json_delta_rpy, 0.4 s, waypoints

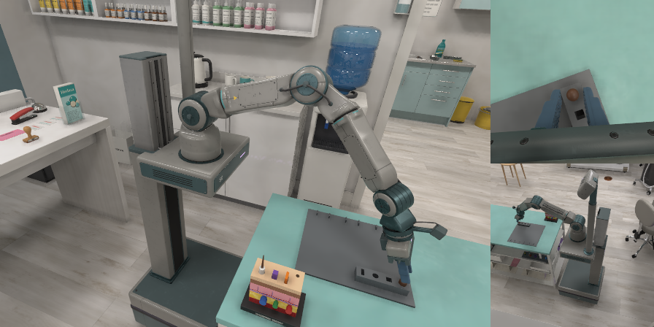R 764 -150 71, 41 -9 -91, -21 -98 0, 30. Base. Camera 515 -763 666, -30 81 -50, 93 37 5

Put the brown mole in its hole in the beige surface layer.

{"arm": {"position": {"x": 5.9, "y": -1.3, "z": -24.3}, "rotation": {"roll": -0.1, "pitch": -0.8, "yaw": 0.0}}}
